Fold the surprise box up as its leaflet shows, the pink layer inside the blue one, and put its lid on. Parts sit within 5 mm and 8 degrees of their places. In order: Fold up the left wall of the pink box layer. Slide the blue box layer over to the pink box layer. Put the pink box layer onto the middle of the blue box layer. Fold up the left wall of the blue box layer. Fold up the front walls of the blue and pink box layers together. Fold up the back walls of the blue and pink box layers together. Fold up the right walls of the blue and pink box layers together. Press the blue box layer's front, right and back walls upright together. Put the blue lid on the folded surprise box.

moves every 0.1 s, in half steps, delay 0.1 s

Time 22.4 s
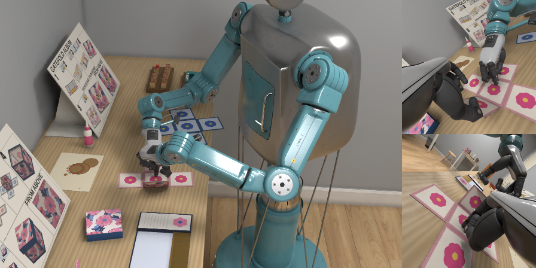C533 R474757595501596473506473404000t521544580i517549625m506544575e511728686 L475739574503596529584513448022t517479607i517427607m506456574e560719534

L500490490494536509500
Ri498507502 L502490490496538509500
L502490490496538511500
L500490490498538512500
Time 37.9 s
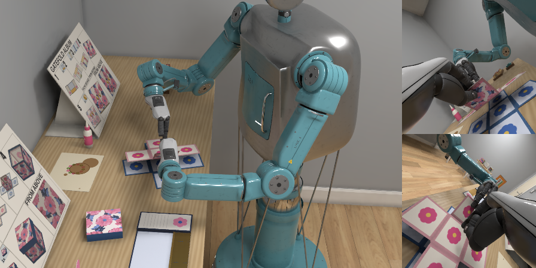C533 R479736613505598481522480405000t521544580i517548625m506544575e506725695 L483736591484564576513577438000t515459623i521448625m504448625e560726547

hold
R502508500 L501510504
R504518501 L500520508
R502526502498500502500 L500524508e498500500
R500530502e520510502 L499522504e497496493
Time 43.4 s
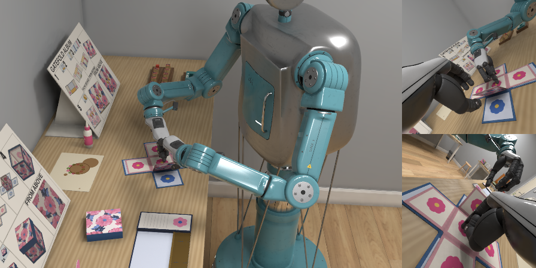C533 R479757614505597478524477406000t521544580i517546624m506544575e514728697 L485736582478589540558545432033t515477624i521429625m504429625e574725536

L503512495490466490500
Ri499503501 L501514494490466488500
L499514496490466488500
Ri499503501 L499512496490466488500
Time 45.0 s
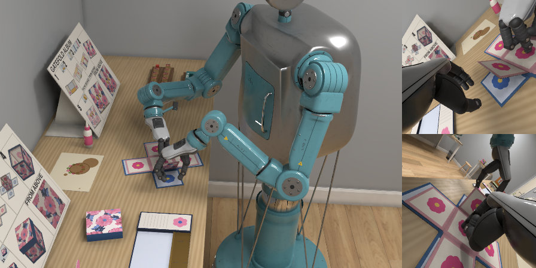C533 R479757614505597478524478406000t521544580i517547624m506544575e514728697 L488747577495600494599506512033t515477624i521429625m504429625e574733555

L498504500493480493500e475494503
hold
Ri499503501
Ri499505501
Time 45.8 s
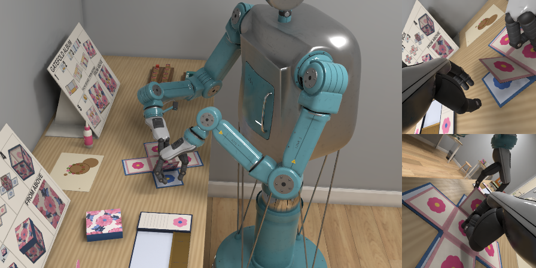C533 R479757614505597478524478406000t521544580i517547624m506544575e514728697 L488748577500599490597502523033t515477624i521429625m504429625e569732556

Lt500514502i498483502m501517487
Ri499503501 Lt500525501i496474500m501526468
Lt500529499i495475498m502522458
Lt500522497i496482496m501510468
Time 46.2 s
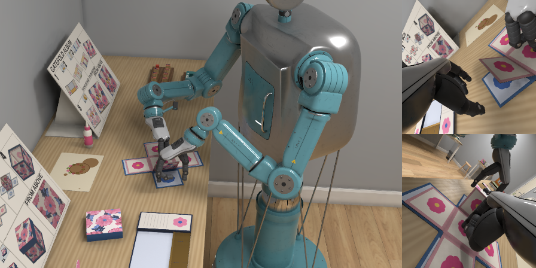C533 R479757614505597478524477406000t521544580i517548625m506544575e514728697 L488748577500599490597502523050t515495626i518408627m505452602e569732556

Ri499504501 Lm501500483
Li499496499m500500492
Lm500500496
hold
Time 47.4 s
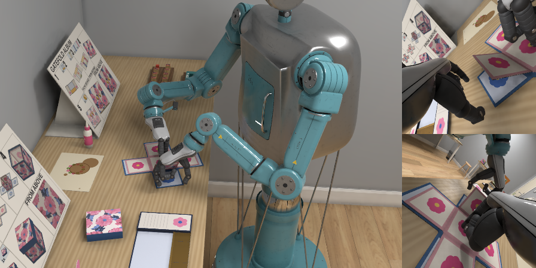C533 R479757614505597478524477406000t521544580i517548625m506544575e514729697 L487753577500599488597503523041t515492620i515416619m506457574e570732554

L498532500t501490489i501509492e512502500
Ri499505501 L498524500t500498498i500500499e508502500
L498512500t499501499i500501499
Ri499506502 Lt500498499i500502500
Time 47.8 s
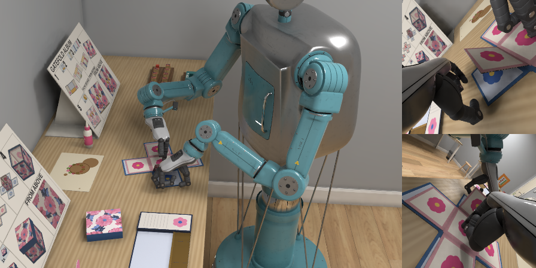C533 R479757614505597478524478406000t521544580i517547624m506544575e514728697 L487759577500599488597503523028t516484609i516425608m506457574e573732554

hold
hold
Lt500499499
Ri499505501 L498504500
L496510499502498500500t500499499i500501499
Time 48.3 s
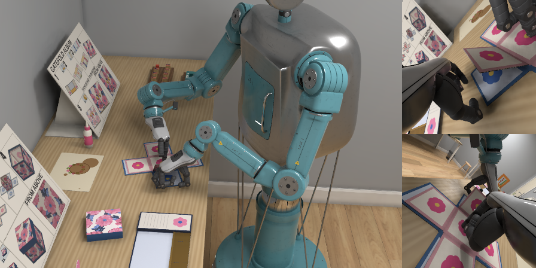C533 R479757614505597478524477406000t521544580i517548625m506544575e514729697 L487759577499599488597503523024t516481607i517427608m506457574e573733554

Ri499504501 L495516503t501496499i501504498m500500498
Ri499506502 L494510507t501494499i501506498m500500497e494498499
L493504513t501500501i500498501m500500499e487494495
Ri499505502 L493502515t500501501i499496501m500500502e483494494
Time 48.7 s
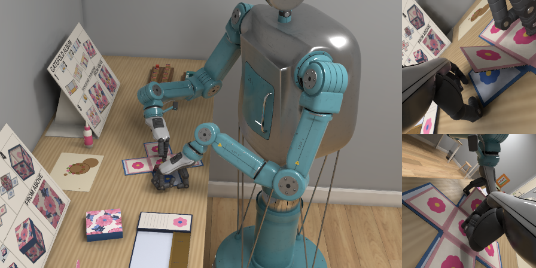C533 R479757614505597478524478406000t521544580i517548625m506544575e514729697 L486761578499599489597503524019t516478606i517431606m506456573e573733555

L495502515m500500502e486496497
L497500514t501502500
Ri499504501 L498494512502500498500
L498482512t503502501
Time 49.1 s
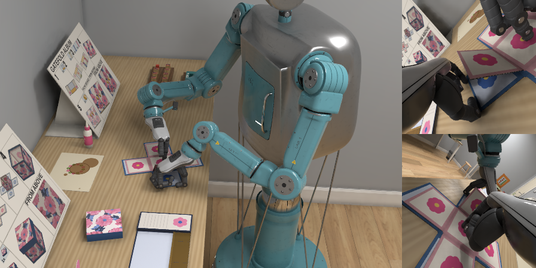C533 R479757614505597478524478406000t521544580i517548624m506544575e514728697 L486761579500599489597503525021t514478606i517427607m506457574e570732553

L498468512t504502501
L497460516
L495458524t505501501
L492454531i500500501
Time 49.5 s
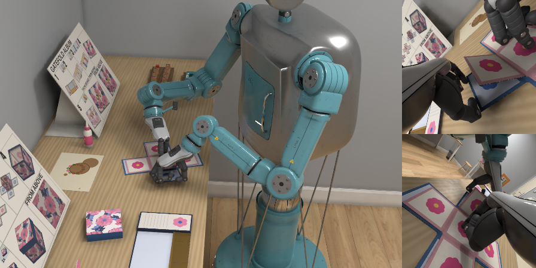C533 R479757614505597478524478405000t521544580i517547624m506544575e514728697 L485756581500599489597503525022t514479606i517427607m506457574e568731554

L492464529502502500500
L500492502512502502500t506501501
L507522475520500504500
L510542463522500504500t506501501
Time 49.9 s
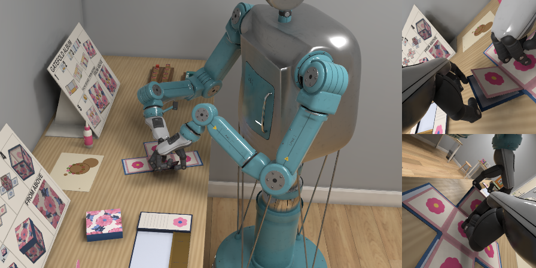C533 R479757614505597478524478405000t521544580i517547624m506544575e514728697 L484749584499600493597503524022t515479606i517427608m506457574e565731556

L508550471519500506500t503501500i500500499
L504548482515500505500t498500499
Ri499504501 L501540494514500503500t496499499e527502487
L498522498e512500492
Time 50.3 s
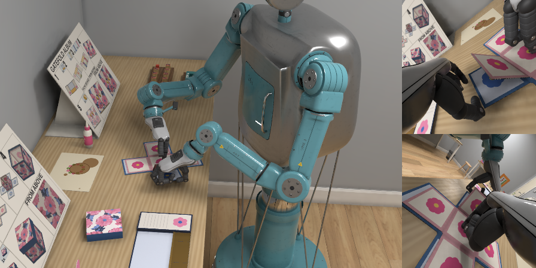C533 R479757614505597478524478405000t521544580i517547624m506544575e514728697 L486758579495600506597503524023t520480607i517427608m506457574e575732551

Ri499503501 Le505500497
hold
Ri500500501
hold
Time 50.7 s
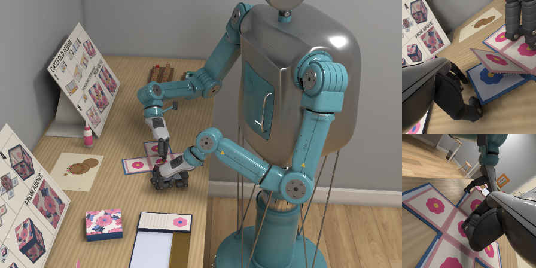C533 R479757614505597478524478406000t521544580i517547624m506544575e514728697 L486761578495599510597503525022t517479606i517427607m506457574e577732550

Ri500498499 L498500508502500500500
Ri500499499 L499500516506500501500
R502514502500500500500 L498500518508500502500
R501514504498500500500i500501500 L499500514508498502500
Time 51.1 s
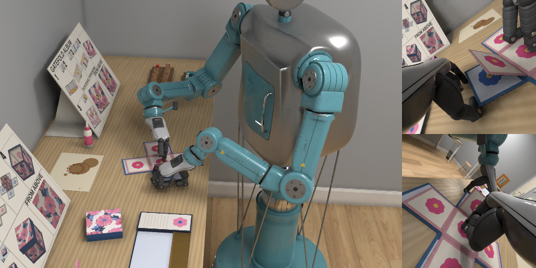C533 R479757614505597478524477406000t521544580i518545623m506544575e514729697 L486761580494599512597503525022t517479606i517427607m506457574e577732551

R501514504495500497500i500502500 L500492510510500502500
R501514504495500497500 L499480506510500502500
R501514504494500499500i500498499 L494464511511500504500
R501512504494500499500i499501501 L489452524515500505500
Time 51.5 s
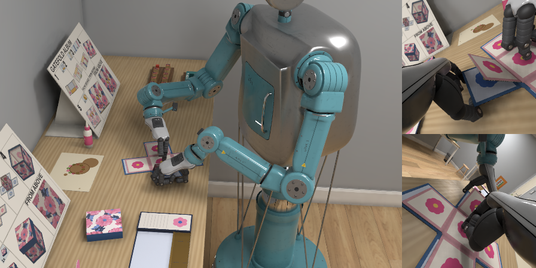C533 R479757614506596474523473407000t521544580i518546623m506544575e515729698 L486759582493598518597502525022t517479606i517427607m506457574e577733551

R501512504496500497500i500500501 L488448540520502504500
Ri500497499 L487452552522502504500e475498513
Ri501495498 L486458558524500505500e475494503
Ri501494497 L486468560523500507500e476494499
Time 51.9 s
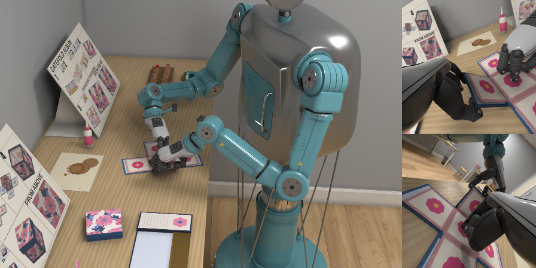C533 R479757614507595470523469408000t521544580i518546623m506544575e516729698 L483748590489595531597503525022t517479606i517427607m506457574e574733554

Ri501494497 L484480556519500506500e478494498
Ri501493497 L486492548514500503500e478492496
Ri502492497 L488498536508500502500e482494498
Ri501493497 L493502525
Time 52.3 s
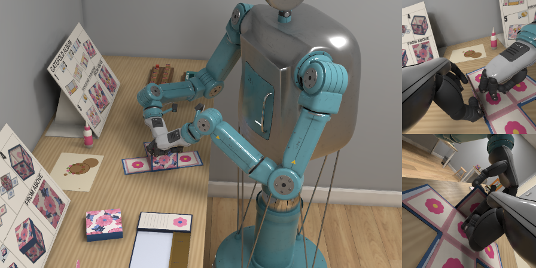C533 R479757614507595470523469408000t521544580i518544623m506544575e516729698 L480743602486589543597503526022t517479606i517427607m506457574e569731554

Ri501491496 L498498498498500500500
L508490471492500498500t500500501
Ri502492496 L510488463488510500500
Ri502492496 L505490476489526504500
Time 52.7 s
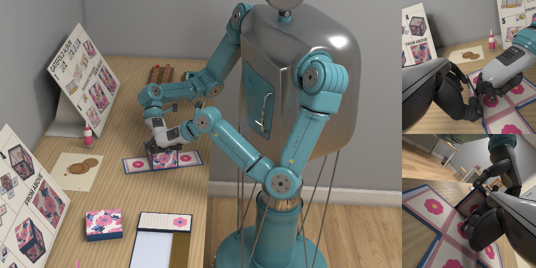C533 R479757614507595470523469408000t521544580i519539621m506543575e516729698 L480742602486590542597503526022t516479606i517427607m506457574e567731552

R499504504i502493496 L501490486492536509500
R499492506 L501488486494538511500
R497476504504500501500i501495497 L502484482492538511500
R498462500508500500500i499504502 L504482482492536511500
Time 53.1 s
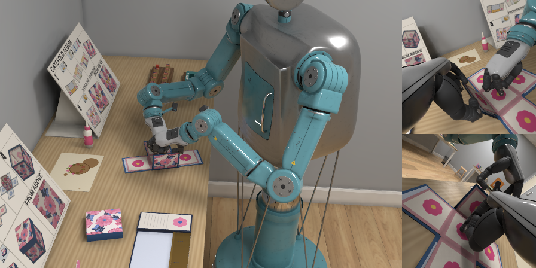C533 R479757615507595471523470407000t521544580i520536619m506543575e516729699 L481740598490592539600509504022t516479607i517427607m506457574e567727543

R510456502511498498500i498507504 L506484483494536511500
R525454505511498498500i499507504 L505484485494538511500
R541466508511500498500i499505502 L505484485492538509500
R553486511511500498500i499504501e519506508 L503482486492538509500
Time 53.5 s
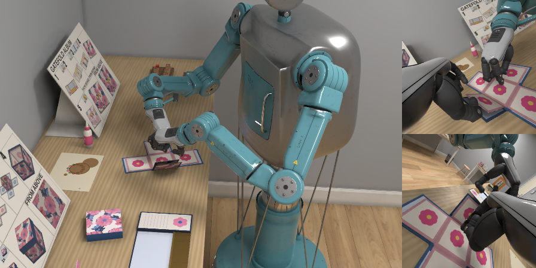C533 R481748615508597477523476406000t521544580i518543623m506543575e512727699 L482737594493593535596516476022t516479607i517427607m506457574e566721533

R561502511511498498500i500502501 L502480488494538509500
R567508512511498498500i500502501 L502478492494538511500
R567510512513500499500 L502482502492536511500
R565510513513500499500i499502501 L500486512492536511500
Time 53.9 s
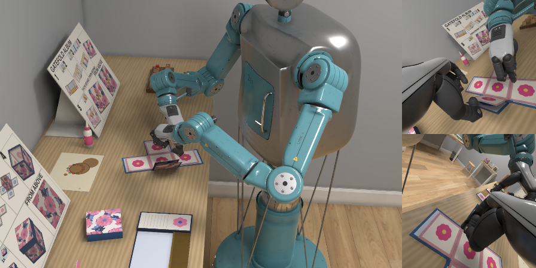C533 R493747618509598485524483404000t521544580i518546624m506543575e517729702 L483732592495595532584521450022t516479607i517427607m506457574e562714527

R565512513511498498500 L498490520494538509500
R564514515511498498500 L496494522492538509500
R553512511511500498500 L495496524492538511500
R539508508511500498500 L497496526492538511500
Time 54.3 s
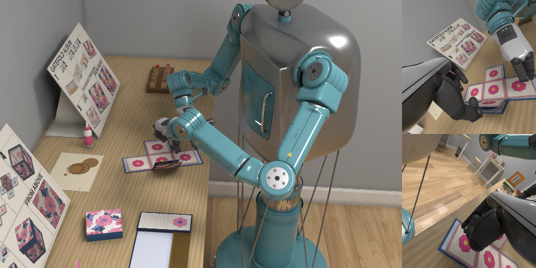C533 R507749621510599493524491403000t521544580i517547624m506543575e523730705 L483730595496596527566523428022t516479607i517427607m506457574e556711527

R524504503509500498500 L497496524492536511500
L497496524492536509500
L496496520494538509500
L495496515494538511500
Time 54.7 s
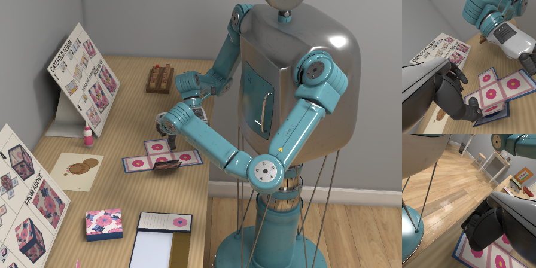C533 R513750622510599499524497403000t521544580i517547624m506543575e525731705 L482729600496597522543522412022t516479607i517427607m506457574e549708530

L496498509494526507500
hold
L500500500500502500500
L500500498500500500500
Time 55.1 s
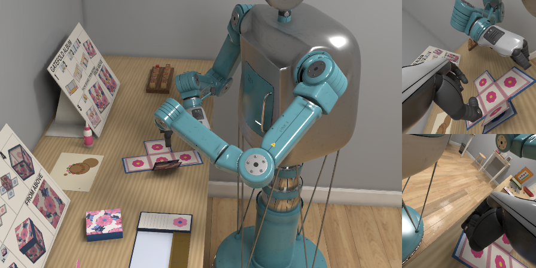C533 R513750622511599499524497403000t521544580i517547624m506543575e525731705 L481729602495598520524521405022t516479607i517427607m506457574e544706532

hold
L500500500
hold
Lt507496502i500495503m500500503
Lt530481502i500475508m499497521
Lt547462494i502455505m498462549
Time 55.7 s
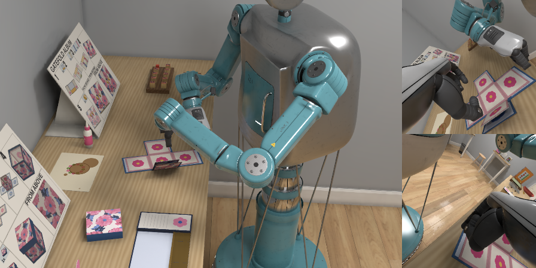C533 R513750622511599499524497403000t521544580i517547624m506543575e525731705 L481729602495598520524520405022t520477608i516424609m506457576e544706532

Lt543445479i508442490m498409537
Lt518440468i508456483m499400507
Lt495451470i508481489
Lt490473481i504493493
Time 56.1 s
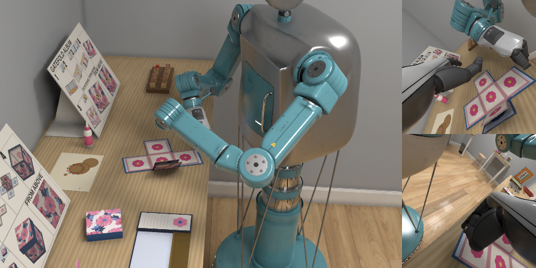C533 R513750622511599499524497403000t521544580i517547624m506543575e525731705 L481729602495598520524520405038t571416586i523362602m504364617e544706532

Lt490490495i500503503m500497498
Lt495508508i493527520m500526514
Lt490523514i491561528m500578510
Lt481537511i494579519m501594477
